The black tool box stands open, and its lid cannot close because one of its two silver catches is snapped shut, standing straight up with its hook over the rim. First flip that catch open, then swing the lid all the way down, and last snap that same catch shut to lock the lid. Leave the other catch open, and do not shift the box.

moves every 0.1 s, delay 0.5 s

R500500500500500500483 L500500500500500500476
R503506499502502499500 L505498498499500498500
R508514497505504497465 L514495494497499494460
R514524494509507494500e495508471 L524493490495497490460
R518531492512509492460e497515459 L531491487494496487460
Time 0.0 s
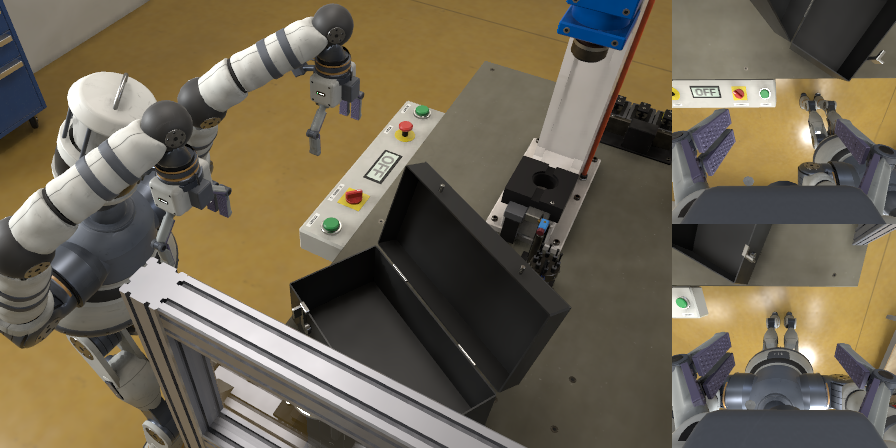C547 R442692425500600500450500413120e389667398 L498693492500600500450500413120e440669484

R521536492513511491480e499522452 L536491486493496485464
R521537492514511491481e499525454 L538491485492496484460
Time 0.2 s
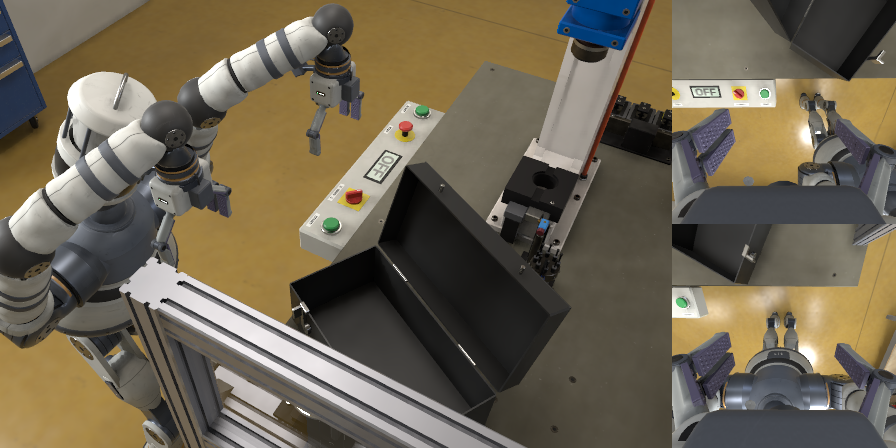C547 R442693425501600501449501414120e389667398 L498692492501600500450500413119e440669484

R522538492514512490500e495524458 L540492485491496483467
R522538491515512490477 L540495484492496483468
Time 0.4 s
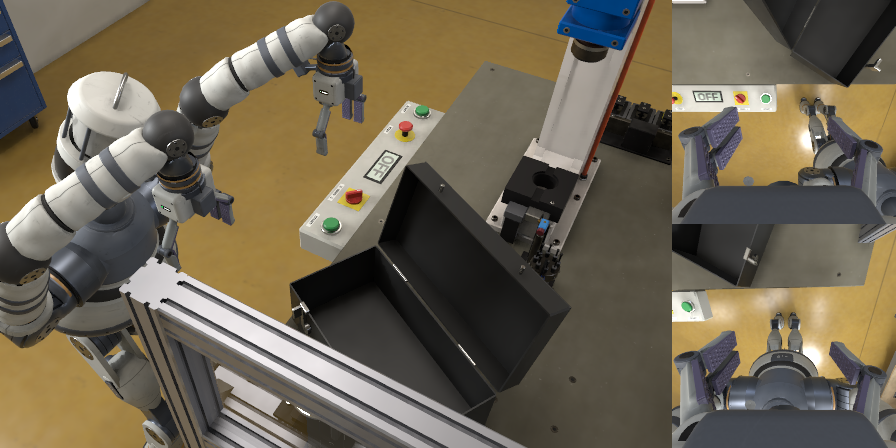C547 R444697425504600506446507416087e388668393 L503691490507600497452500412082e442669485

R522536491515512490500 L540495484492496482500
R522539490515511490490 L540499484492496482500
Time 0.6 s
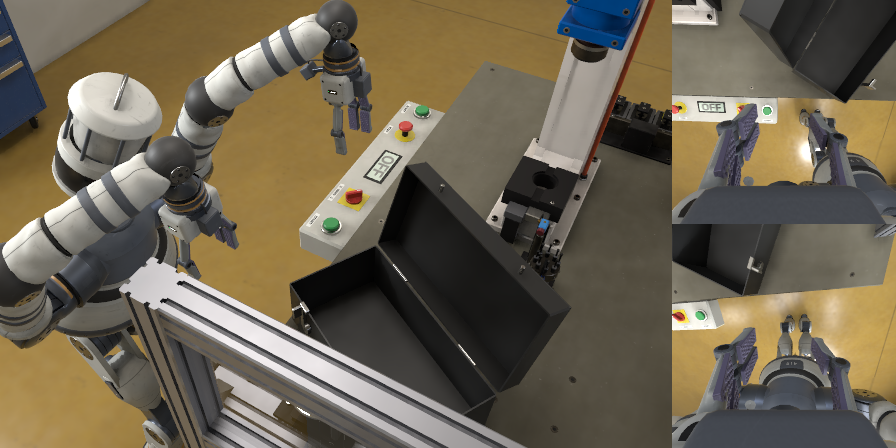C547 R449705423511598514440518422068e388672383 L510689487516598493454501411055e444669486

R523538491514511490500 L538498485492496482500
R523538491514512490500e492525475 L536498486492496483500
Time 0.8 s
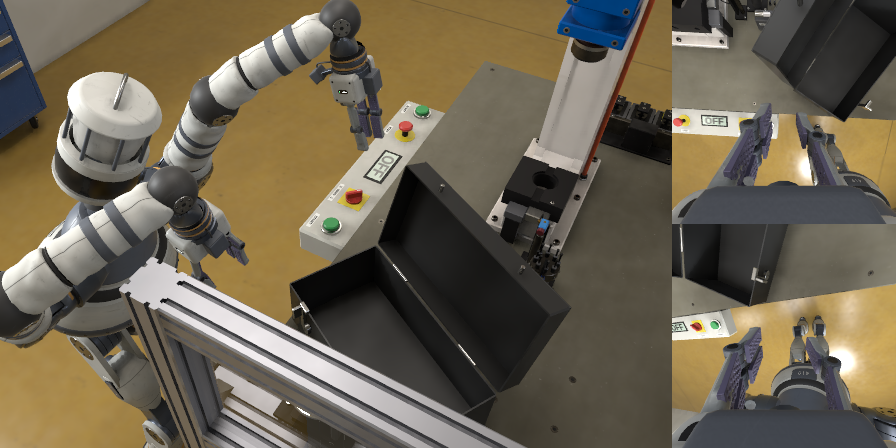C547 R453713421518596522436528429051e388677375 L518688484527596488457501410022e446670487

R521536491514512491500e495524479 L531498488493497486500
R521536491514511491500e497526480 L526499490495497488500
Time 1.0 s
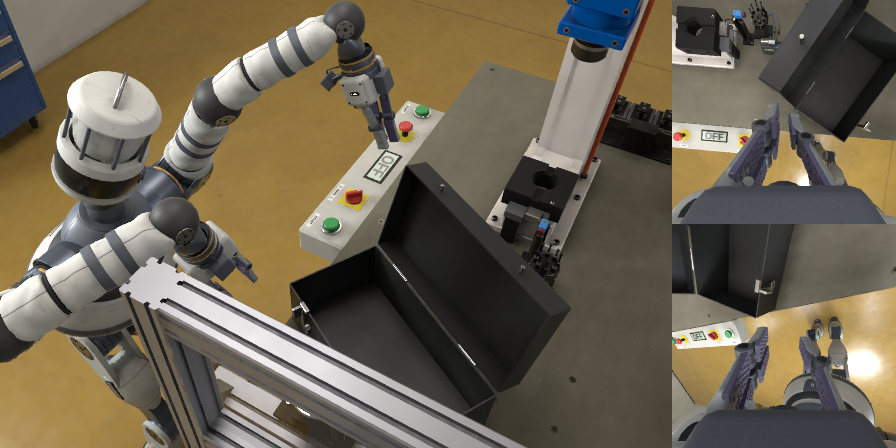C547 R457720420526592530432540438034e386681369 L525687481538591485459501409000e446670487

R518530492512510491500 L516498494497498492500
R514525494509508493500 L507499497498499496500
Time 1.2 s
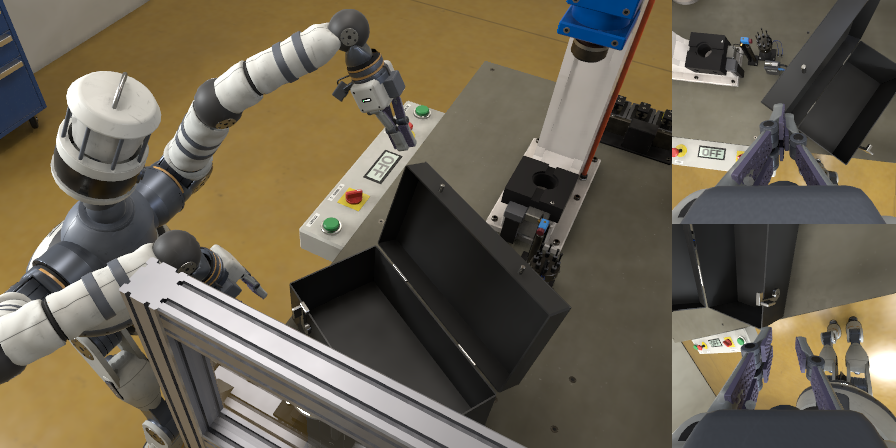C547 R462728418535587536431550447030e384686364 L533687478549585481462501408000e446671485

R508516496506505495500
R504508498
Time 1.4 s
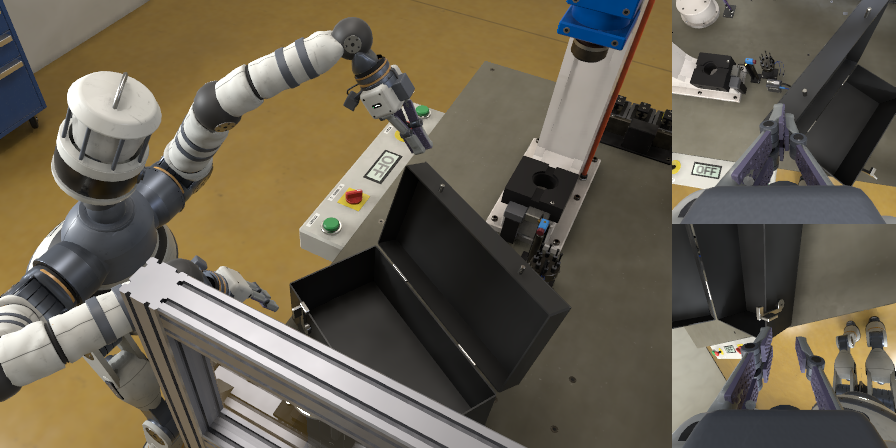C547 R467735416543581541430558458030e383691359 L540687476557579478464500407000e447672484

hold
hold
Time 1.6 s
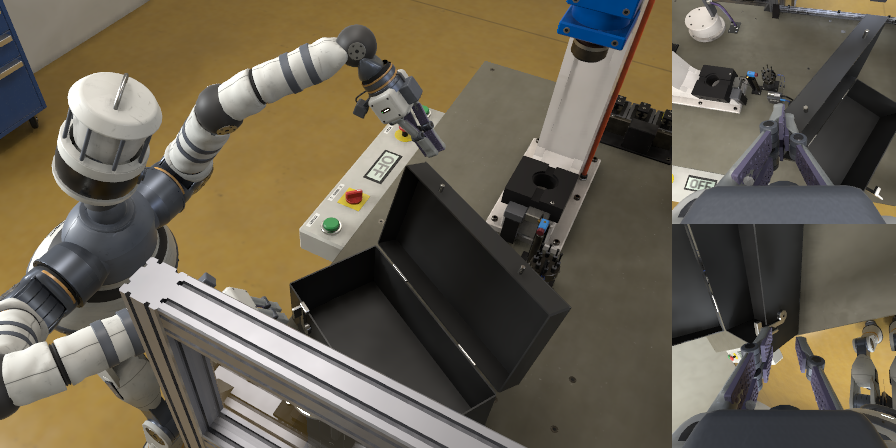C547 R471742415550574545431565468030e383695356 L544686474562575477465500406000e447672483

hold
R505509502 L506506503
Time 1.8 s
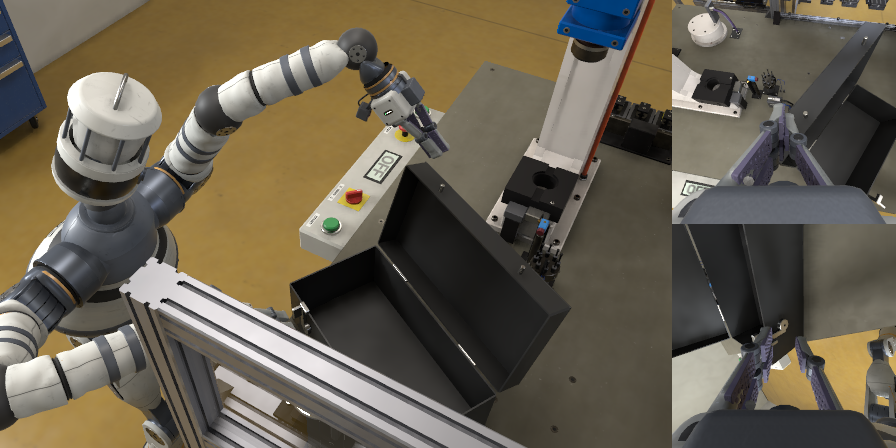C547 R472746414554570546432569474030e383697355 L544686474562575477466500406000e447672483

R510517504 L512512505
R515517508 L516517507
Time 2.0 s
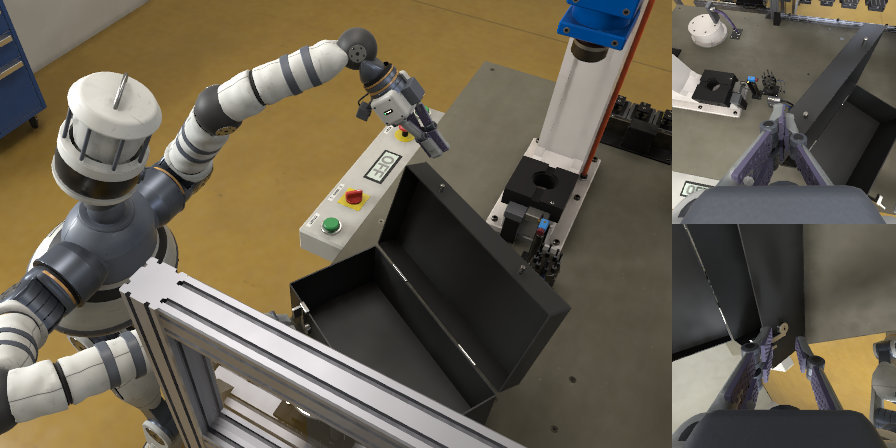C547 R473746414555570546433570475030e383698354 L544686474563574477465500406000e447672483

R515508511 L514517507
R506502515500501500500 L511516506
R496501518 L508517505e504504496
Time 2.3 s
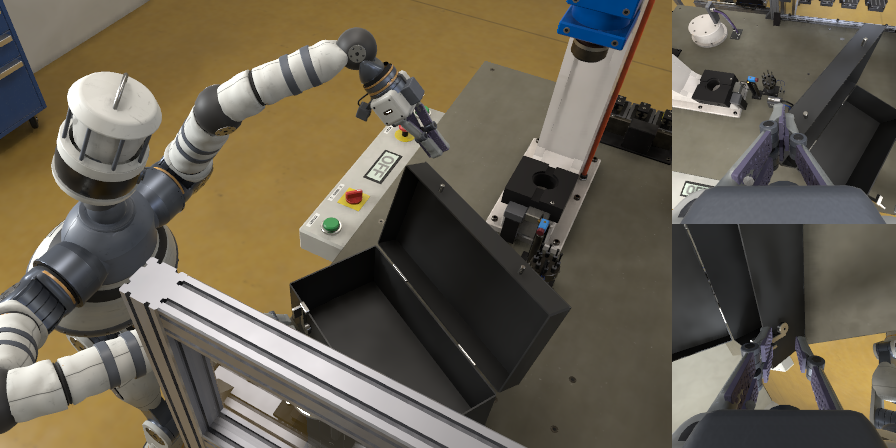C547 R473746414555569546433570475030e383698355 L544686474563574477466500406000e447672483

R490504519e501490507 L507516504
R489509519e502490508 L506517504
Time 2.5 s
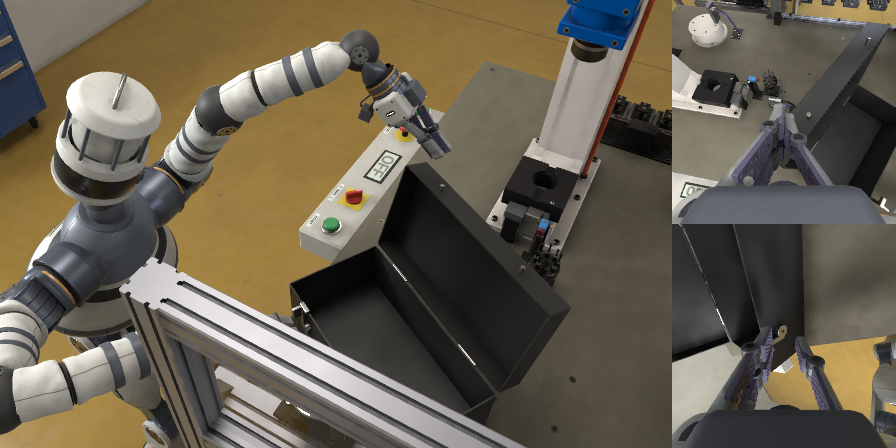C547 R475750415555570546433570475030e387698356 L547689475563575477466500406000e450673484

R490513517e504489510 L505517503
R492514514e506488513 L504515503
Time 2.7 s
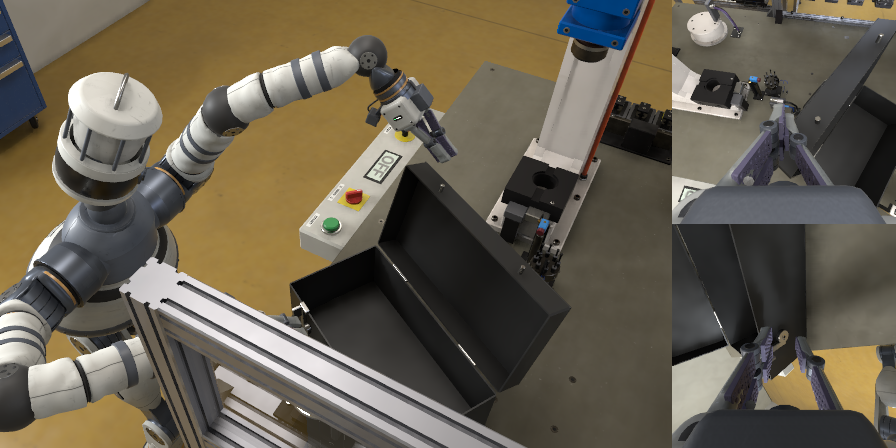C547 R478751418555570546433570475030e390697358 L550693477562575477466500406000e451674484

R493513512 L502509501
R493512510
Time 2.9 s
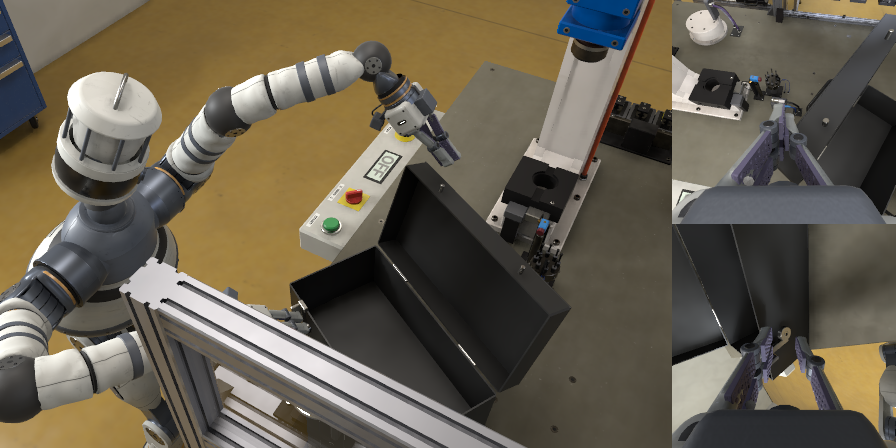C547 R477752421555570546432570476030e390694360 L551696478562575477465500406000e452675484

R496506506 L500500500
hold
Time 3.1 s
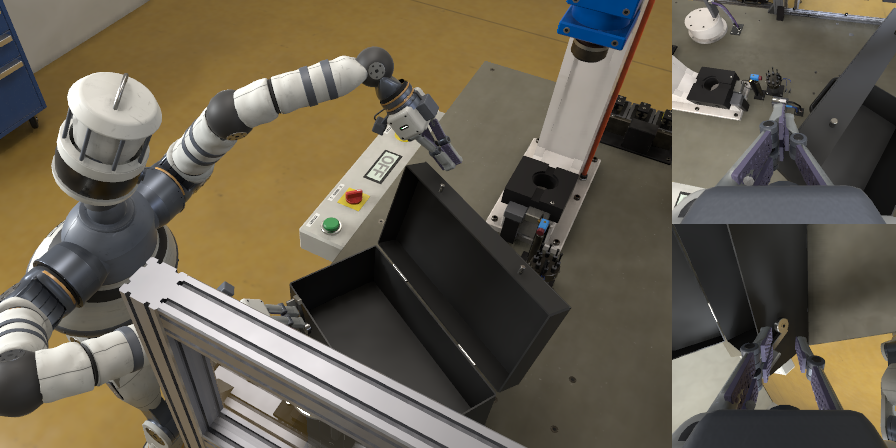C547 R475754425555570546432570476030e391692362 L553700478562575477465500406000e452675483

hold
hold
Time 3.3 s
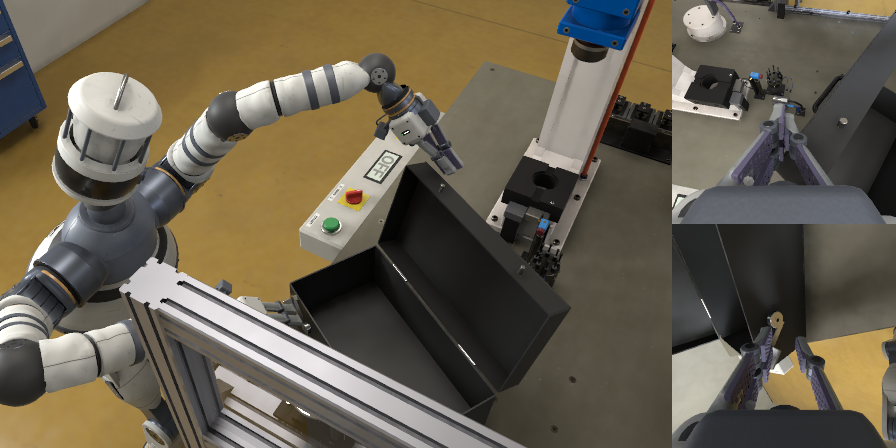C547 R473757427556570545433570476030e392690365 L553702479563574477465500406000e452675483

R499483496 L497501499
R499465492499500499500 L493502497
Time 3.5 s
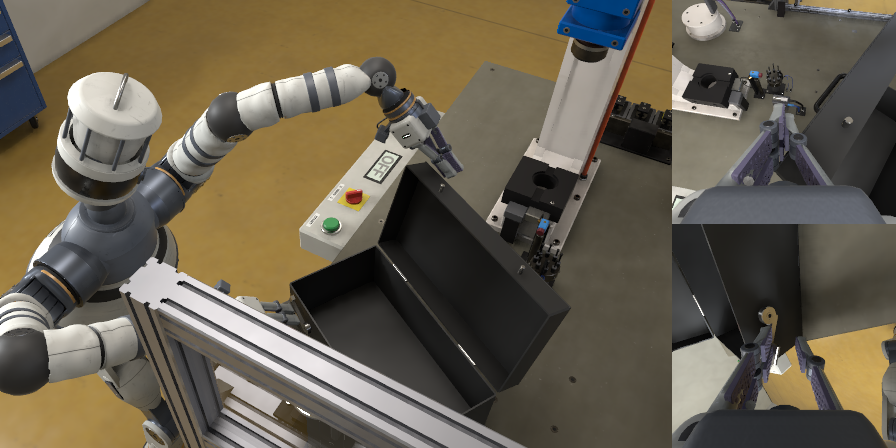C547 R472759429555570546433570476030e392688367 L553703479563574477465500406000e452675483

R509454486495500495500 L490499495501501502500
R522456484492500491500 L489496494502502503500
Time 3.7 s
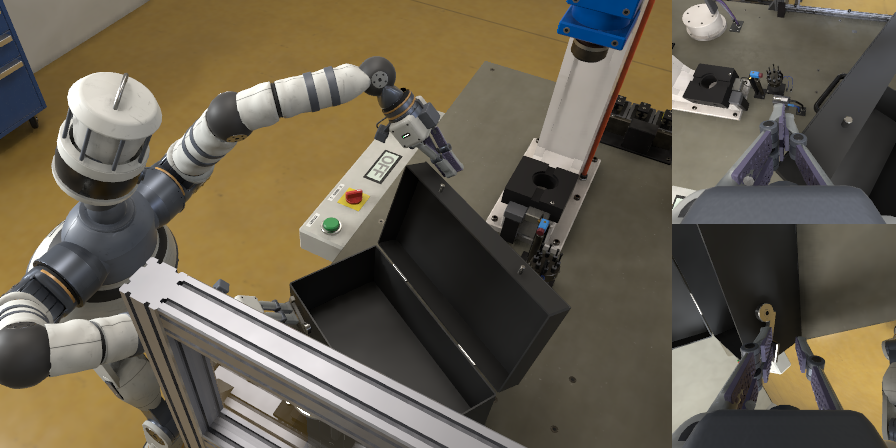C547 R472759429555570546433570476030e392688367 L553703479563574477465500406000e452675483

R533456485492500489500e501496504 L488497494502502505500
R536456488495501489500e506499504 L485496492502503505500
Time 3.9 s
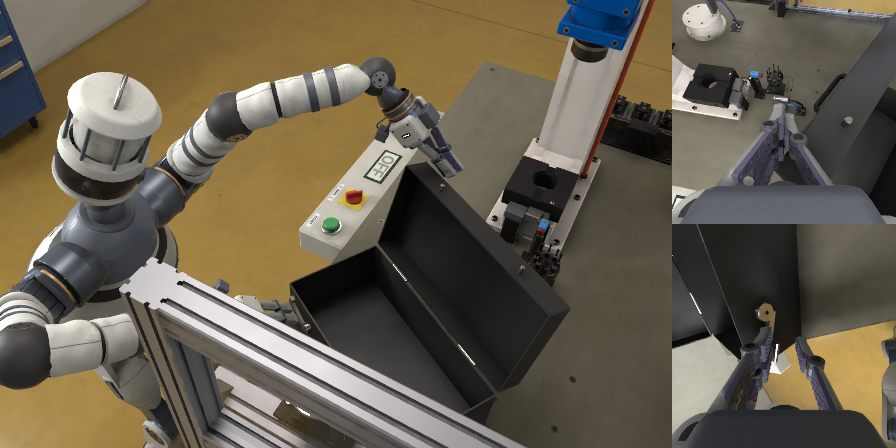C547 R472759429555570546432570475030e391688365 L553703479563574477465500406000e452675482

R537457500498501490500e516499510 L482495490502503506500
R538459514501500492500 L481495489502503506500
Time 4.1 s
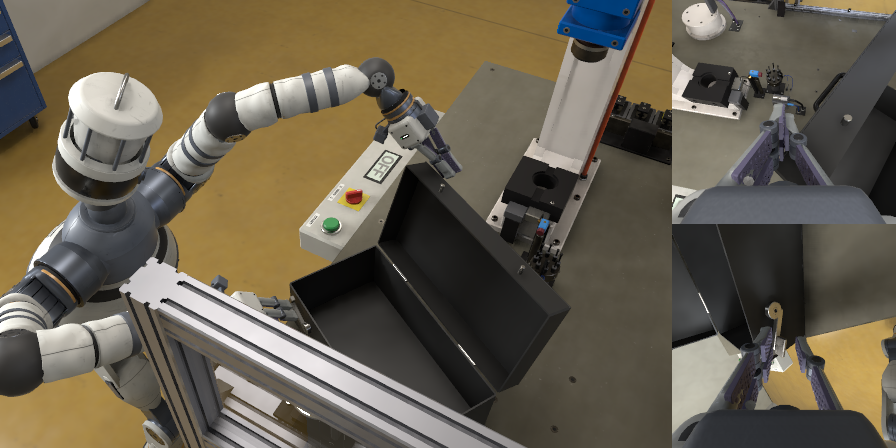C547 R472750427556569545433570475030e388688363 L552703478563574477465500406000e450675482

R539463524502500494500 L481495489502503507500
R539465525503501494500 L479496488503504507500
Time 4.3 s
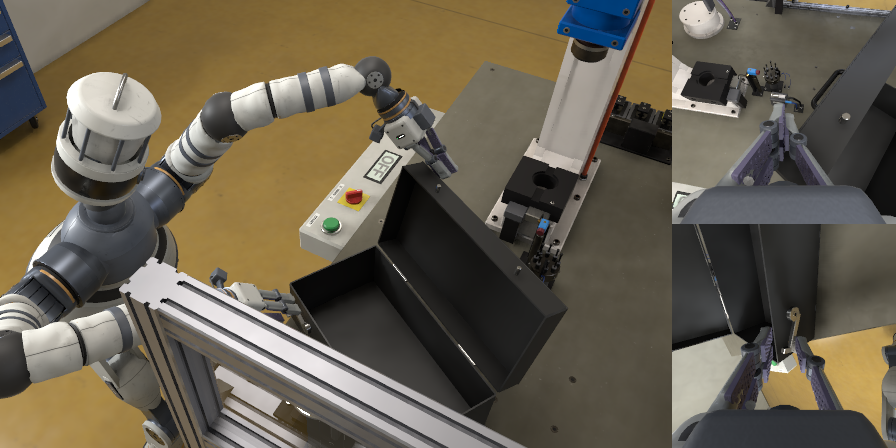C547 R477742424561568541438573470030e388687364 L550702477561576477464500407000e450674481

R539468525503501494500 L477499487504504508500
R537471522503500494500 L476502487504504508500
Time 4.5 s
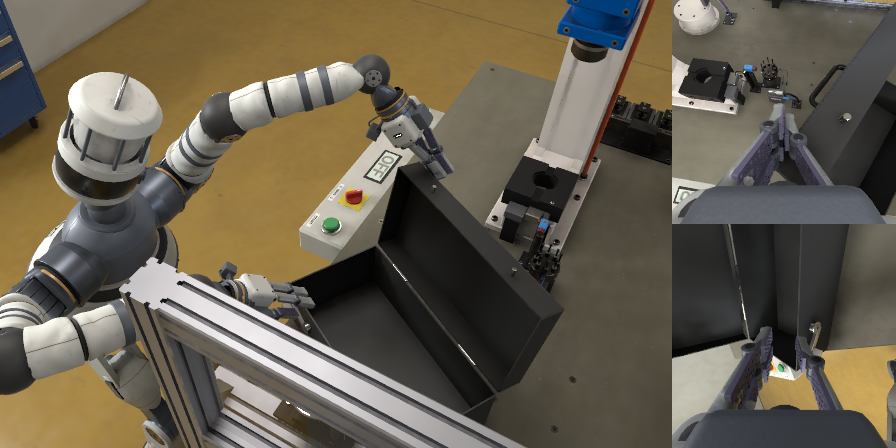C547 R484733422566565539443576469030e391687366 L547701475557579477462501407000e449674481

R532478518503500495500 L475504486504504509500
R525484514502501495500 L473502485504505509500
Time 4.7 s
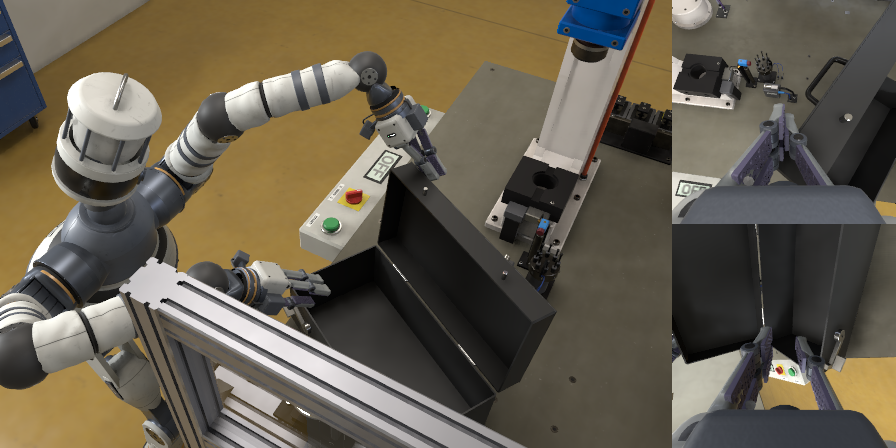C547 R492725426568562540447579469030e396687370 L543700473553581477461500408000e448674480

R510493506501501497500 L471501484505505509500
R496501497500501499500 L470502485505505510500
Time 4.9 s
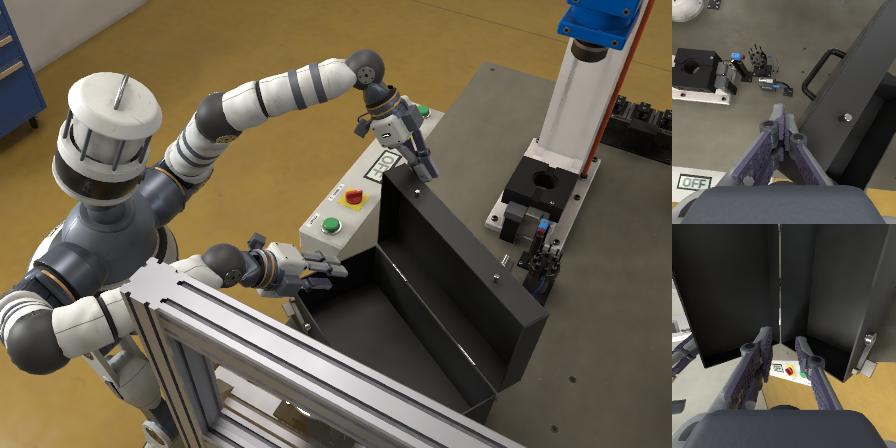C547 R500718431570559540449581471030e402687376 L538699471549584478458500409000e447674480

R485508490e488498485 L473503485505505510500
R479514488499500502500 L478503488505505508500e500504493
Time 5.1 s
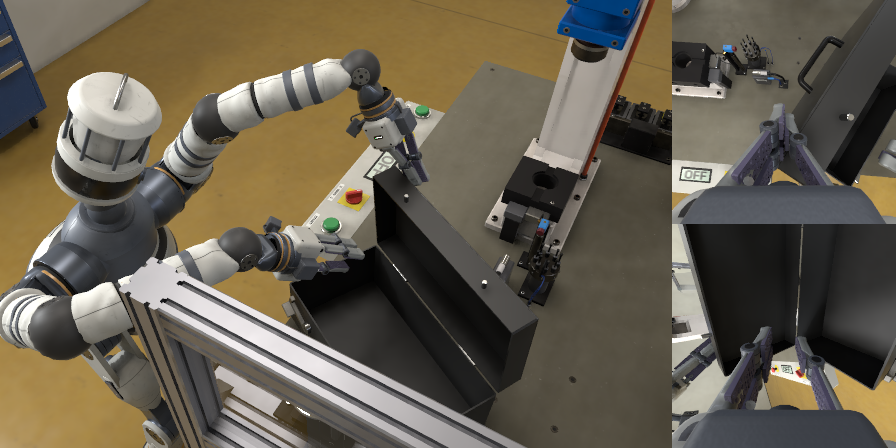C547 R507713435571556542451583472030e408688381 L534700468543588479456500410000e445674478

R475519487498500503500 L489499497503503505500
R473525485498500504500 L499496506501501502515
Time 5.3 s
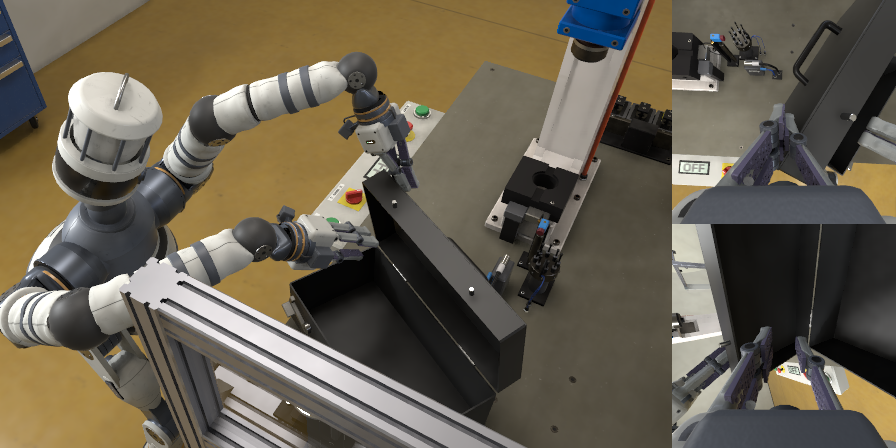C547 R511710438573554542453584473030e410688383 L528700465537591480453500412000e444674477

R472528484498500504500 L505490513
R472534484497499505500 L506491515500500500540
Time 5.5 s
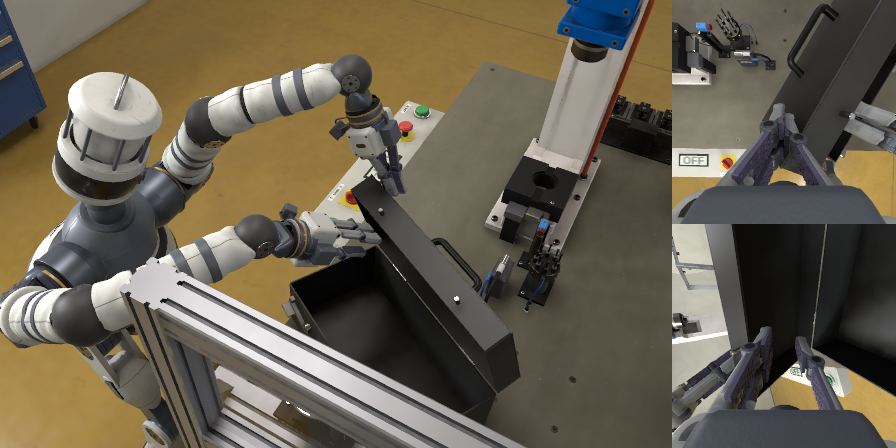C547 R509711437573554542453584473030e407687381 L522701462530594483450500413000e443674476

R475536486497500505500 L507492516500500501540
R478537487497500505500 L507493518500500501540
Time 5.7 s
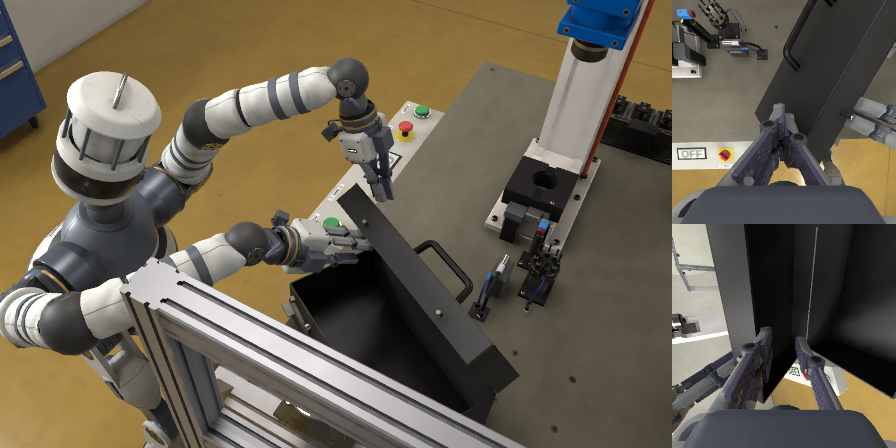C547 R505714435572555541452583473030e404687377 L518701460526595485447501415000e443675474

R481533490498500505500e490503490 L507494519500500500540
R481529490498500505500e491505489 L505495517500500499540
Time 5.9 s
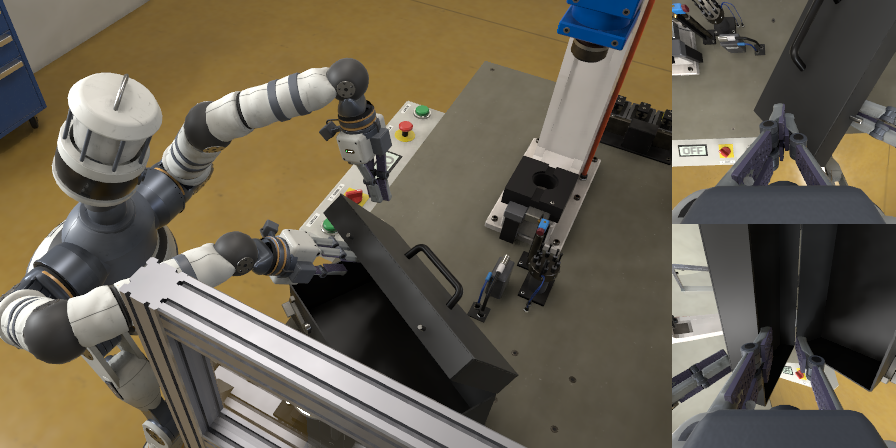C547 R500719431571557540450582472030e399686373 L519700461525596485447500415000e444674477

R482525490498500505500e492503492 L503497510500500500540
R484522491498500504500e493500495 L501499504500500500540
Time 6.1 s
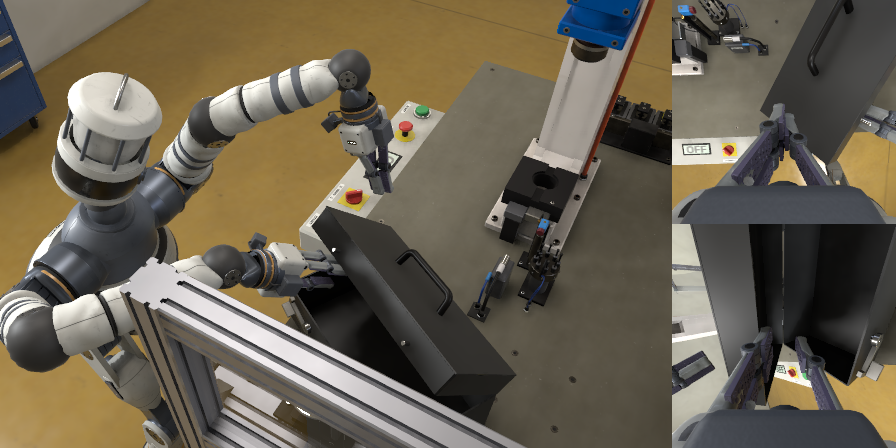C547 R494726428570560540448580470030e395686370 L520698464525596485447500415007e447674479

R488521493e495501496 L501501501500500500527
R491518495499500502500
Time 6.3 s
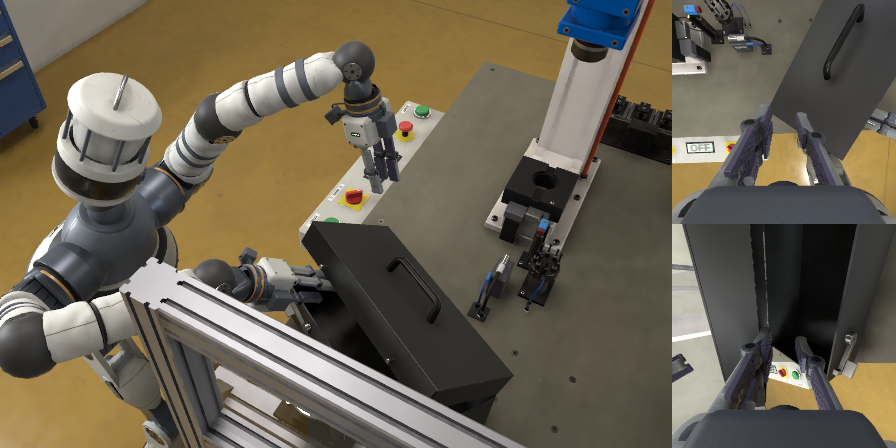C547 R490733426568562539446578469030e393686368 L521696468524596485447500415044e449674482

R494517497499500503500
R498512499
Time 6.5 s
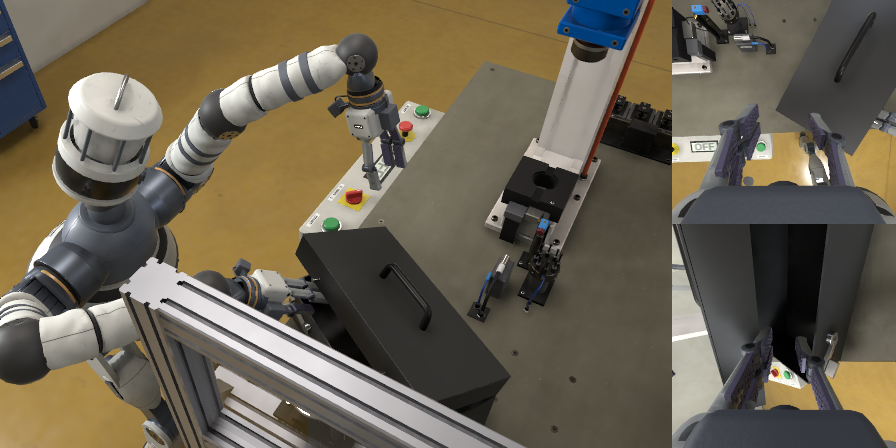C547 R486738423566565538444576468030e391687367 L522695471524596485447500415089e449673483

R499510500
R499508500
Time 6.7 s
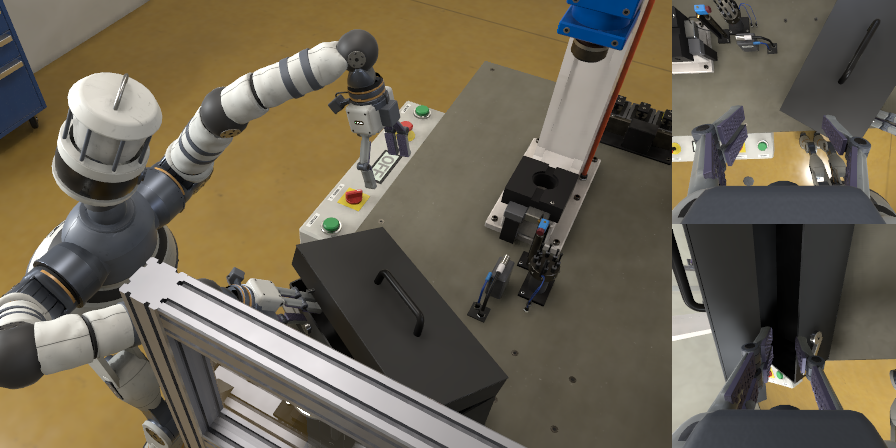C547 R483743422565567537442575467030e390687366 L522695472524596485447500415113e449673484

R500505500499500501500
R500504500
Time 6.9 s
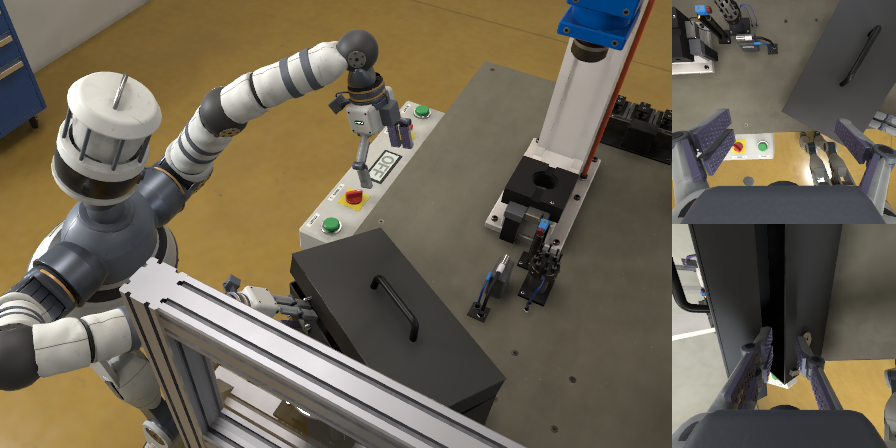C547 R481747421564568537441574467030e390687366 L522696472524596485447500415120e449673483

R500503500
R500503500
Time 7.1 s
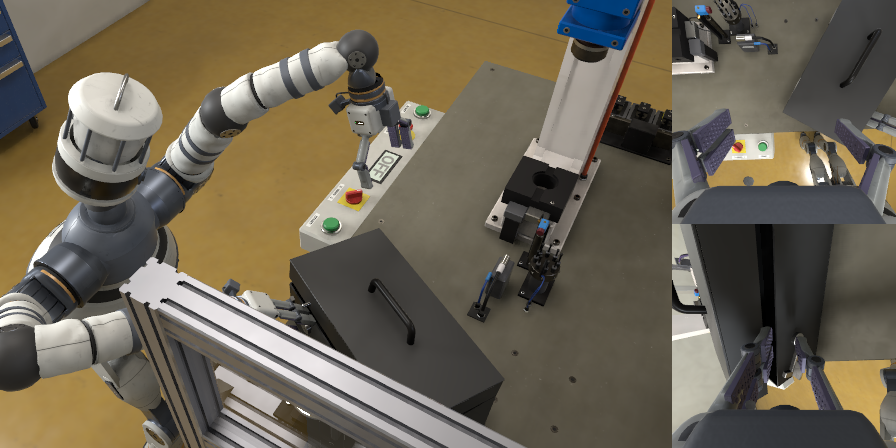C547 R481749420563568536441573466030e391687366 L522695472524596485447500415120e449673483

R500502500
R500502500
